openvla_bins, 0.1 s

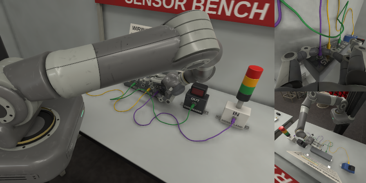R 95 10 919, -62 36 70, -57 -82 -8, 7, tips 0 -17 157, 30 100 174, 0 14 160, -30 108 170. Base. Camera 568, 3 -83 -56

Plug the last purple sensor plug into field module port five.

128 128 128 128 128 128 0 128 122 130 128 128 128 128 138 133 128 128 128 128 128 128
